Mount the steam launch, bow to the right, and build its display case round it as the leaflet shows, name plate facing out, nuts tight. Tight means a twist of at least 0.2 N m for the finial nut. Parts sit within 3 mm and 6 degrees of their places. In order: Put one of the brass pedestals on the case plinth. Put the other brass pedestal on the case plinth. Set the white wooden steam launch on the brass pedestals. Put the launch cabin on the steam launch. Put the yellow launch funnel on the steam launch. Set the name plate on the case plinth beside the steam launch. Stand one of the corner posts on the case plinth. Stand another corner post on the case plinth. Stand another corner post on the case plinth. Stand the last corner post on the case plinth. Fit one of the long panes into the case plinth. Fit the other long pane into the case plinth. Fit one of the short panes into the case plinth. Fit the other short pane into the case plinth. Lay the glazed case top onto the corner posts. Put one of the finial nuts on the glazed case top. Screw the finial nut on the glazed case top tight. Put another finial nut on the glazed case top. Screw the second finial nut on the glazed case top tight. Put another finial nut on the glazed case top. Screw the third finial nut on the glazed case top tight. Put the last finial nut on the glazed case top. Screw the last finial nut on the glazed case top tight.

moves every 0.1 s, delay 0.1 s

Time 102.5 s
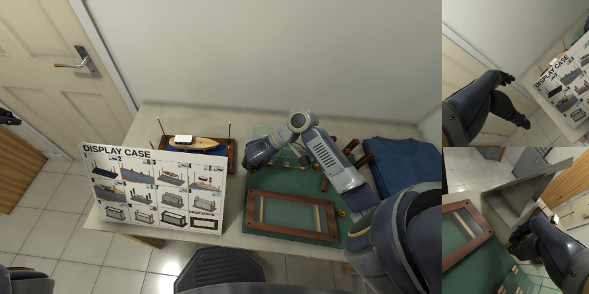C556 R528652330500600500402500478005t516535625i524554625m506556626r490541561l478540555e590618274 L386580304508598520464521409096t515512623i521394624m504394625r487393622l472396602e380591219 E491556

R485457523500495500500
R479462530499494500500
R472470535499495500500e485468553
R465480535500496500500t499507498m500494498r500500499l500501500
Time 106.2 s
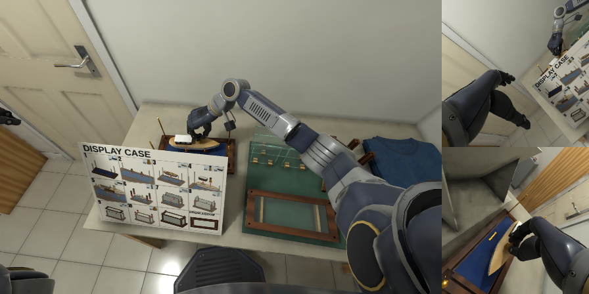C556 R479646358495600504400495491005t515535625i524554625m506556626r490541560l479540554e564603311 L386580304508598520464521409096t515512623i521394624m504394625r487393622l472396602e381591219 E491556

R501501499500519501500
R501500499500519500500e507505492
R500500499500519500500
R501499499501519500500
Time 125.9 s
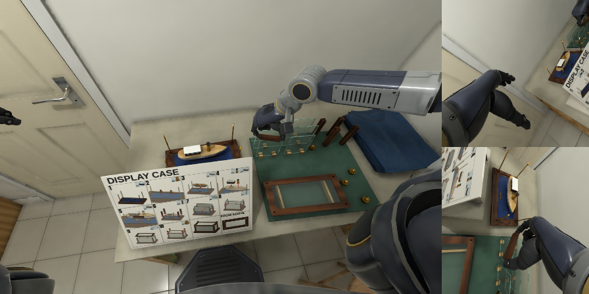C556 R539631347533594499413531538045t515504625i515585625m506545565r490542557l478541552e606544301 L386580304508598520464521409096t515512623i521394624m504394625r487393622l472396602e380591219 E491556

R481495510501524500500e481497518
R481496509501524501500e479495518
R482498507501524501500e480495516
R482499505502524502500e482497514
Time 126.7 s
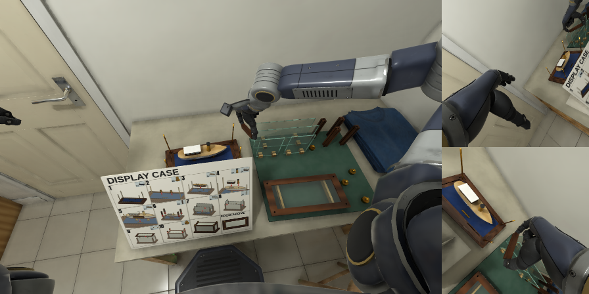C556 R521629354520596481463525590045t514504625i515585625m506545565r490542557l478541552e590542314 L386580303508598520464521409096t515512623i521394624m504394625r487393622l472396602e381591219 E491556

R484506499505524503500e480506513
R483508497506524503500e476509514
R483509496506524502500e474510514
R482511495506525501500e469515515
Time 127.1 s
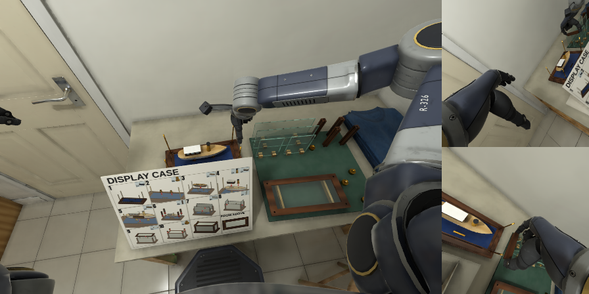C556 R512633353509598484497517599045t514504625i515585625m506545565r490542557l478541552e581545320 L386580303508598520464521409096t515512623i521394624m504394625r487393622l472396602e381590219 E491556

R481513495506527501500e463519515
R481516494506528501500e461519513
R481517493506528500500e456522511
R480518492505528499500e455523508
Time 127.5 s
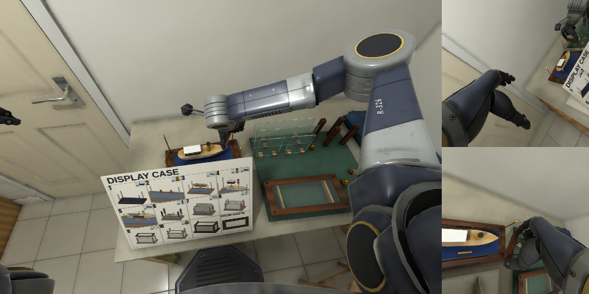C556 R504639352503599490537508592045t514504625i515585625m506545565r490542557l478541552e566552326 L386580303508598520464521409096t515512623i521394624m504394625r487393622l472396602e381591219 E491557

R480520491504528499500
R480521491503529499500
R480521492503529498500
R481523491502528498500e456525492
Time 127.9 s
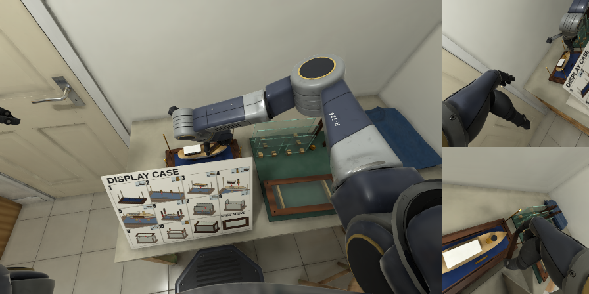C556 R494648349502600495574502567045t514504625i515585625m506545565r490542557l478541552e547564327 L386579303508598520464521409096t515512623i521394624m504394625r487393622l472396602e381590219 E491556

R481523491502527499500
R483522492501524499500
R486522493500521500500
R491522495501516500500
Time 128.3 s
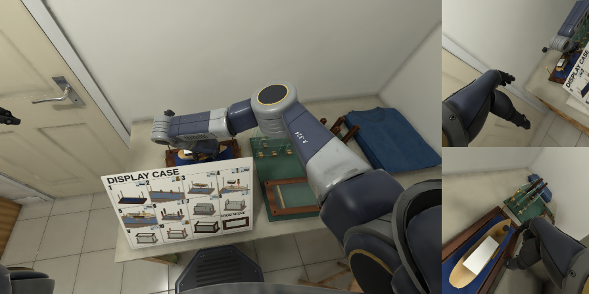C556 R486659345503600496594499534045t514504625i515585625m506545565r490542557l478541552e529575323 L386580303508598520464521409096t515512623i521394624m504394625r487393622l472396602e381590219 E491556

R495523497501510500500
R498523498
R501522499500501501500
R501516499
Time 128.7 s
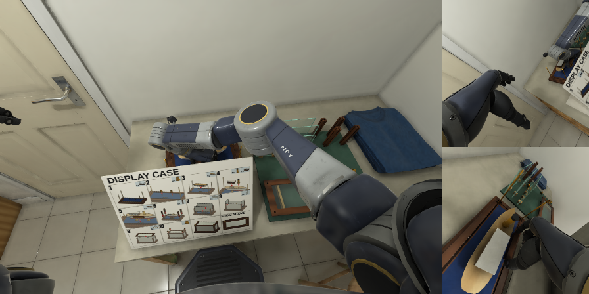C556 R484668344502600496598498521045t514504625i515585625m506545565r490542557l478541552e521583317 L386579303508598520464521409096t515512623i521394624m504394625r487393622l472396602e381590219 E491556

R501510499
R501505499
hold
hold
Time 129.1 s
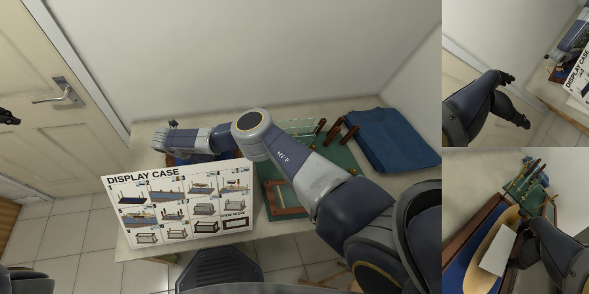C556 R483674344502600496598499521045t514504625i515585625m506545565r490542557l478541552e519587315 L386579304508598520464521409096t515512623i521394624m504394625r487393622l472396602e381590219 E491556

hold
hold
hold
R502499499
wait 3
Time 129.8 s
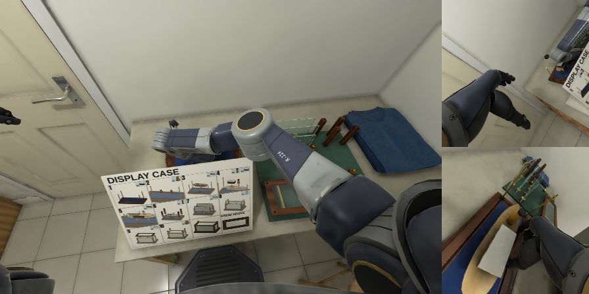C556 R484674344502600496598499521045t514504625i515585625m506545565r490542557l478541552e519587315 L386579304508598520464521409096t515512623i521394624m504394625r487393622l472396602e381590219 E491556

hold
R501500499501500500500
hold
R502501499502500500500
R502501500e498498499
R502501500501500501500e498498500
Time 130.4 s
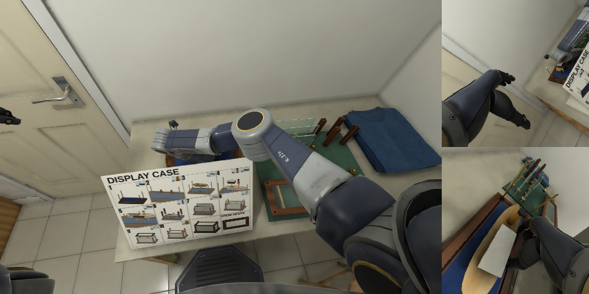C556 R484674344502600498598499521045t514504625i515585625m506545565r490542557l478541552e520587315 L386579304508598520464521409096t515512623i521394624m504394625r487393622l472396602e381590219 E491556

R501501499501500501500
R501502499
R501503499
R501503499
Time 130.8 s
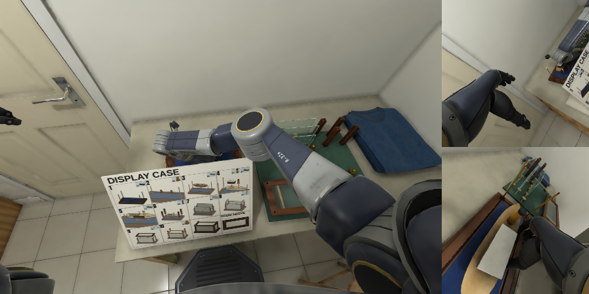C556 R484675344501600499598499520045t514504625i515585625m506545565r490542557l478541552e519587315 L386580304508598520464521409096t515512623i521394624m504394625r487393622l472396602e381591219 E491556

hold
R501500499
hold
hold
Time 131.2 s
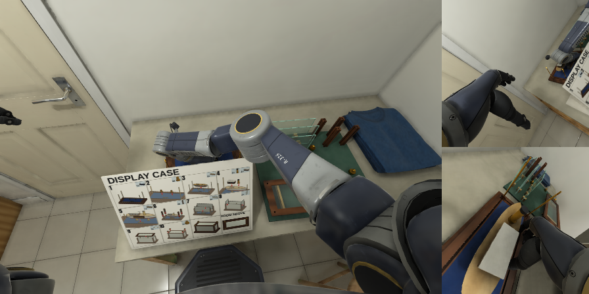C556 R484676344501600499598499521045t514504625i515585625m506545565r490542557l478541552e519587314 L386580304508598520464521409096t515512623i521394624m504394625r487393622l472396602e381591219 E491556

Rt501506500i501494500
Rt500502500i500498500
Rt500499500i500501500
Rt500498500i500502500
Rt500497500i500503500
Rt500496500i500504500
Rt500496500i500507500m500499504r500499504l500500502
Rt500499500m500500506l500500503
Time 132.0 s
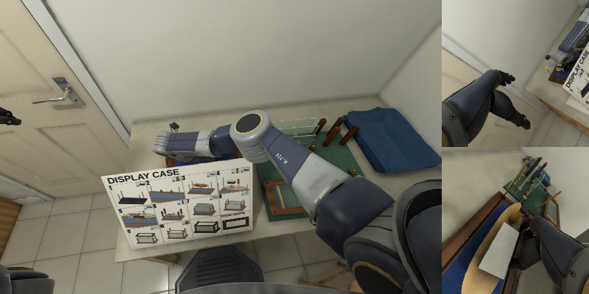C556 R484676344501600499598499521053t515500624i515590625m506544565r490542557l478541552e519588314 L386580304508598520464521409096t515512623i521394624m504394625r487393622l472396602e381591219 E491556

Rm500500506l501498505
Rm500500505r500500502l501498504
Rr500500502l500499502
R502497499m500500502r500500502l500500502
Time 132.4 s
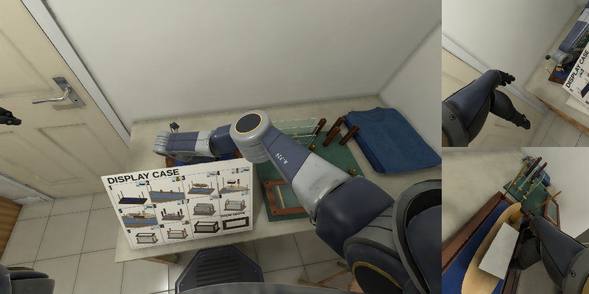C556 R484676344501600499598499521055t514499624i515594625m506544572r490541562l479539557e519588314 L386580304508598520464521409096t515512623i521394624m504394625r487393622l472396602e381591219 E491556

R502493499r500500502
R501485500m500500501r500500502
R501477500l501500501
R506470501r500499501
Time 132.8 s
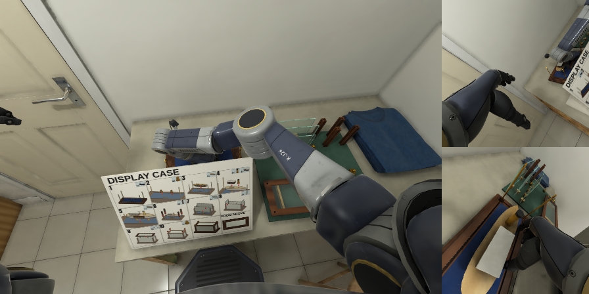C556 R484673344501600499598499521055t514499624i515594625m506544574r490541564l478540559e520586316 L386580304508598520464521409096t515512623i521394624m504394625r487393622l472396602e381591219 E491556

R511466503r500499501e517481514
R520467507500501500500e523478515
R529469511e530479515
R537470515e538481513
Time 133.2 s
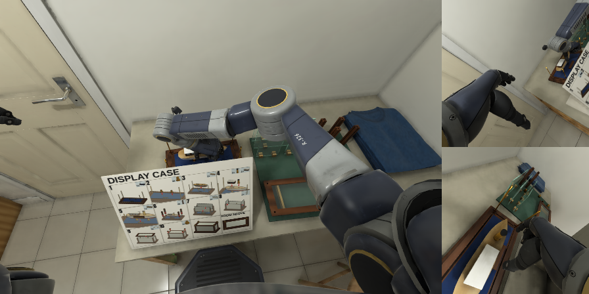C556 R490657347501600500598499520054t514499624i515594625m506544574r490540566l479539559e529577322 L386580304508598520464521409096t515512623i521394624m504394625r487393622l472396602e381591219 E491556

R542471517e541482510
R545473519e541480507
R547475520500501500500t500504500i500495500e540481504
R548477519t500510500e542481500
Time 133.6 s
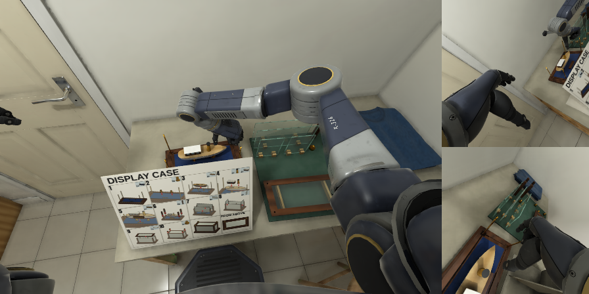C556 R509645355501600500598499520054t514500624i515594625m506544574r490540566l479539559e547568327 L386580303508598520464521409096t515512623i521394624m504394625r487393622l472396602e381591219 E491556

R550479519499501500500t500511500i500491500e541482497
R552482519t500511500i500488500e540484494
R553485519499500501500t500510500i500488500e538486492
R554490517t500510500i500488500e537490490
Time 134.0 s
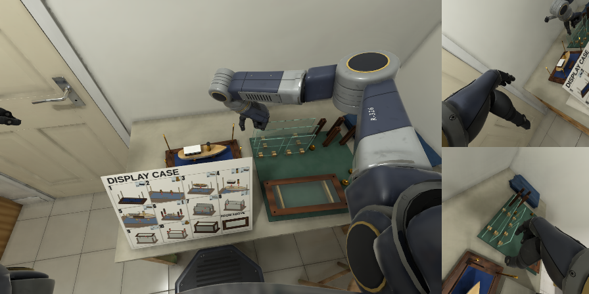C556 R531637364500600498598500519035t515513625i515581625m506544574r490540566l479539559e566561326 L386580303508598520464521409096t515512623i521394624m504394625r487393622l472396602e381591219 E491556

R556493515500501500500t500508500i500495500e534492488
R556496513500501500500t500502500i500495500e531493487
R557499511500501501500t501502500e532494484
R557503508t501502499i501495499e530496483
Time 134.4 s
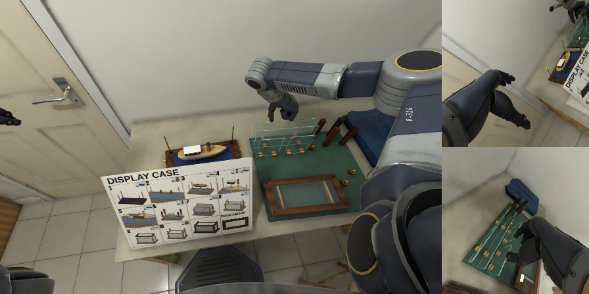C556 R555634371499600498598501518023t515520625i515573625m506544574r490540566l479539559e582556320 L386580303508598520464521409096t515512623i521394624m504394625r487393622l472396602e381591219 E491556

R557504506500500500500t500502500i500499500
R558505504t500503500i500496500m500500499
R558506501t500499500i500502500m500500501e524502482
R557507499501501499500t500499500i500501500m500500501e521500482
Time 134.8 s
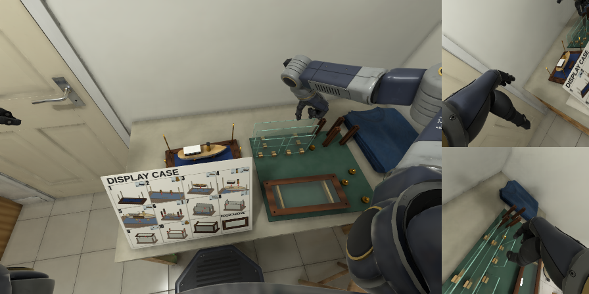C556 R581636374498600497598502517018t515523624i515569625m506544574r490540566l479539559e595556312 L386580303508598520464521409096t515512623i521394624m504394625r487393622l472396602e381591219 E491556

R557507498t500499500e518502484
R557508498501501499500e517504483
R557508499502502499500e514507486
R556509500502502499500e511508489
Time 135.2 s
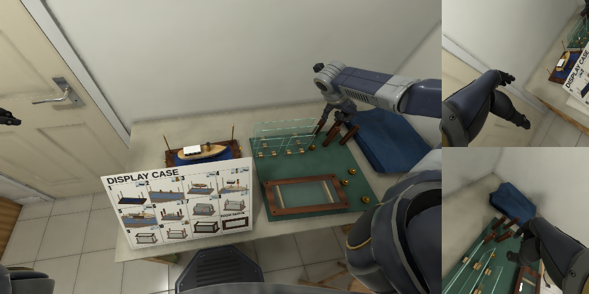C556 R606640374500600498599501516020t515522624i516571625m506544575r490540566l479539559e604556304 L386580303508598520464521409096t515512623i521394624m504394625r487393622l472396602e380591219 E491556

R555510502502502499500e507511491
R551511504e502513498
R544511505501501500500
R531508505501501500500
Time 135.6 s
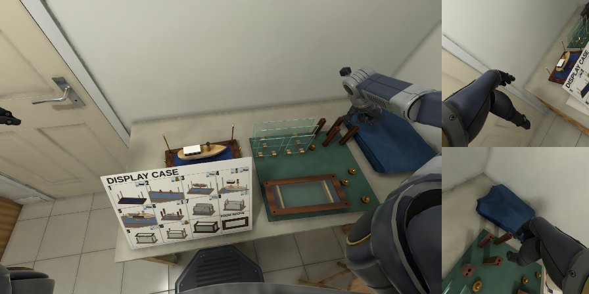C556 R630645376500600500599500513020t515522624i516571625m506544575r490540566l479539559e607561300 L386580304508598520464521409096t515512623i521394624m504394625r487393622l472396602e380591219 E491556

R518505503
R507502501
R501499500500501499500
R499499499
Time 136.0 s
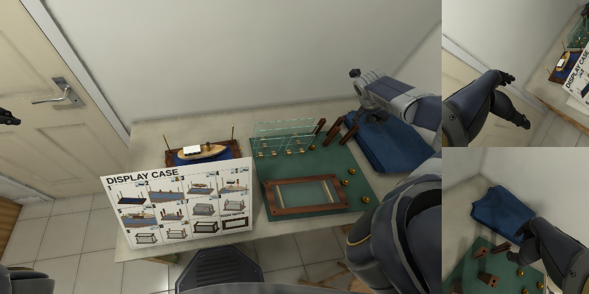C556 R637647377500600500599500512020t515522624i516571625m506544575r490540566l479539559e607565301 L386580304508598520464521409096t515512623i521394624m504394625r487393622l472396602e380591219 E491556

hold
hold
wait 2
R498499499
hold
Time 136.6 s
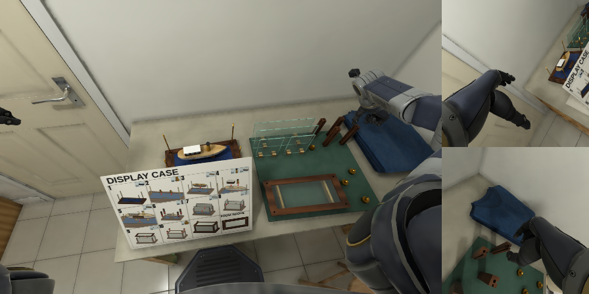C556 R637647377501600500599499512020t515522624i516571625m506544575r490540566l479539559e606565301 L386580304508598520464521409096t515512623i521394624m504394625r487393622l472396602e380591219 E491556

hold
hold
R501503499
R501508499
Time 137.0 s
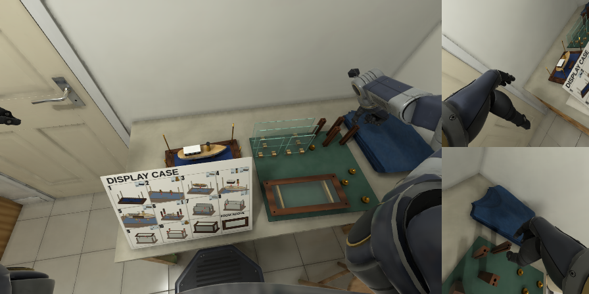C556 R637647378501600500599499512020t515522624i516571625m506544575r490540566l479539559e606565301 L386580304508598520464521409096t515512623i521394624m504394625r487393622l472396602e380591219 E491556

R500512499501500501500
R501513500
R501513499
R500511499500499500500
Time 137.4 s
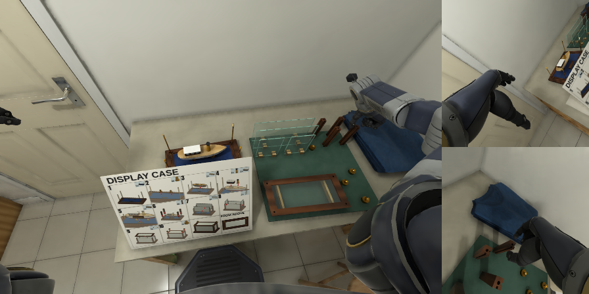C556 R637652378500600501599500512020t515522624i516571625m506544575r490540566l479539559e605568302 L386580304508598520464521409096t515512623i521394624m504394625r487393622l472396602e380591219 E491556

R500506499
R500503499
R500501499
hold
